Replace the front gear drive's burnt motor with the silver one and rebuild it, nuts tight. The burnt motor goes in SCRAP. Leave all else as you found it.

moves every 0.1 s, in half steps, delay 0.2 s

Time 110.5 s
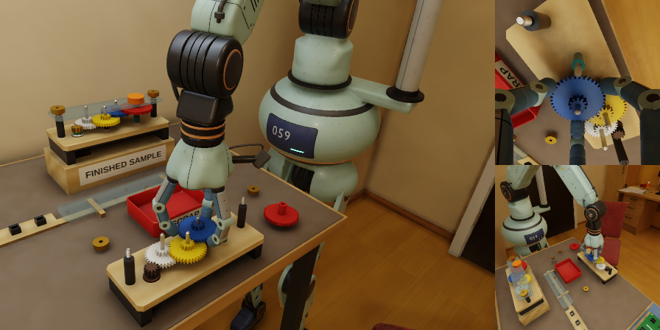C529 R488596370499600500473500404055t500465647i531518647m469518647e515474429

R509454521m517491494
R519462542
R533478573
R540492595
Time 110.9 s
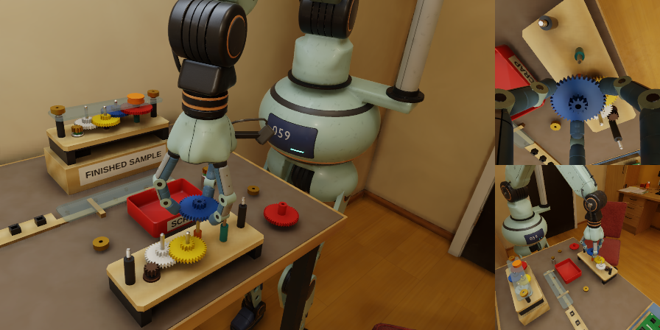C529 R489586372499600500472500404054t500466646i531518647m469517646e517468433

R542500602
R544502603
R543512600
R542526596
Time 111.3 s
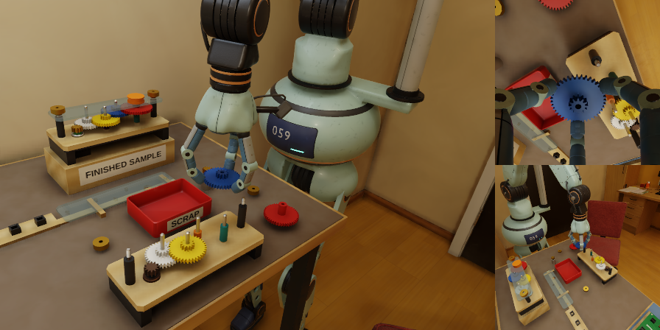C529 R497584390499600499472499404054t500466646i531517647m470518646e521456444

R540546592
R538560585i482491494
R535566580
R531568571
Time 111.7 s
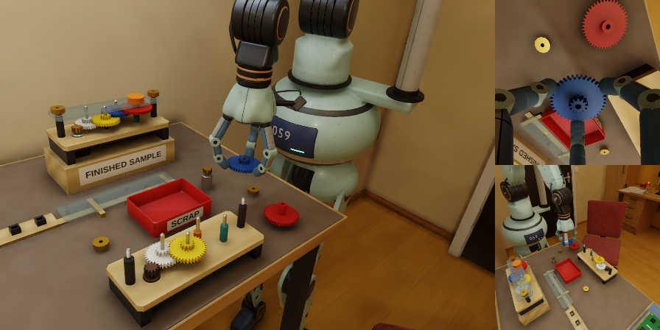C529 R506589412499600500472499404054t500466646i531517647m470518646e524450451

R519566545
R506560518
R500546503
R500526500
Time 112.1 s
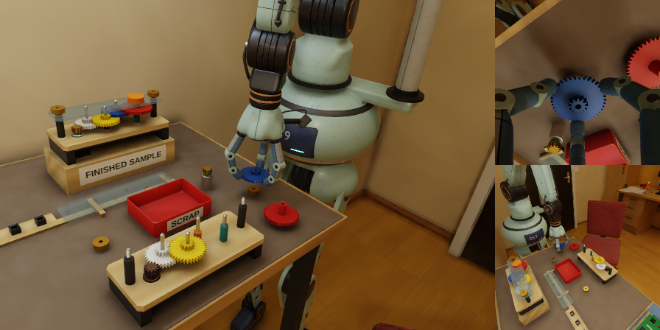C529 R512604426499600500472500404054t500466646i531518647m469518646e520456444

R500510500
hold
hold
Rt500510497i486493496m513493496
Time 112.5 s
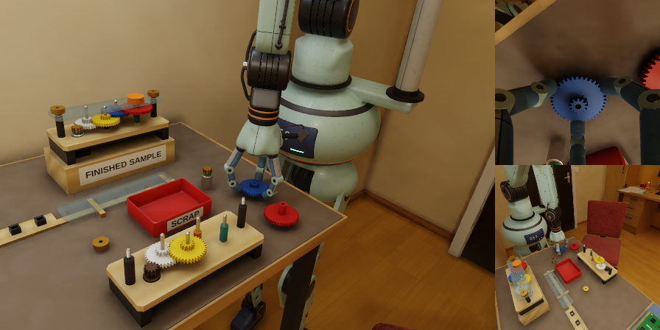C529 R512611426500600500472500404054t500466646i531518647m469518646e517462439

Rt500503499i495498499m505497499
R500500500500498500500t500499500i501500500m499500500
R500498500t500497500i503501500m497502500
R500486500500500500500t500495500i504502500m496503500
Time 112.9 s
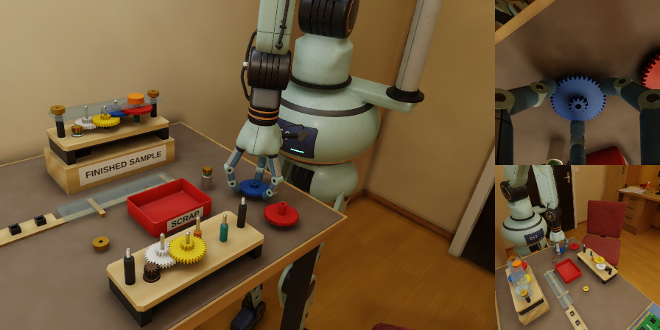C529 R512610426500600500472500404055t500465646i531518647m469518646e517461439

R500468500500502500500t500493500i505503500m495503500
R498446493500504500500t500495500i503502500m497502500
R493430481500510500500t500498500
R484428454500520500500
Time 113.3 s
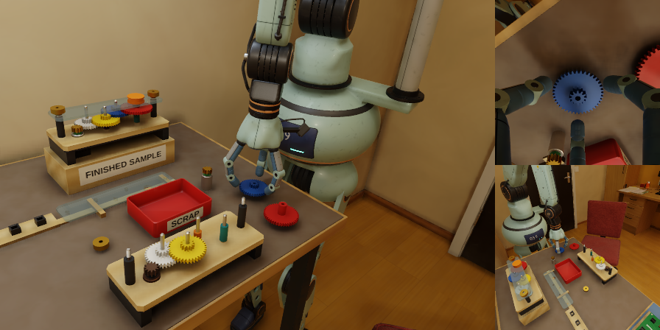C529 R512606426499600500472500404066t500459646i536521647m464521646e519459442

R472436431501530498500
R467440419501538498500
R465448415500540500500
R463464408499542502500
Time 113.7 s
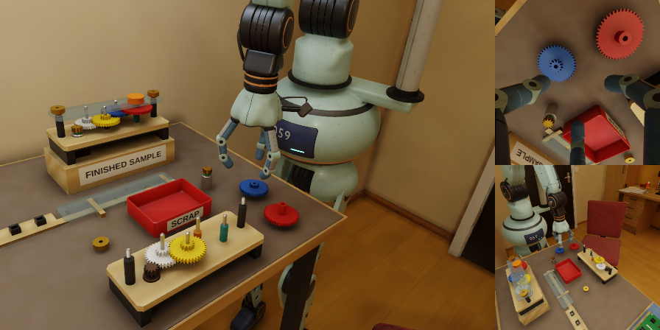C529 R507591415500600500455500411068t500458646i536521647m464521646e524450451

R461480404500544500500
R458492401500544500500
R458498401499544502500
R458500401499546502500
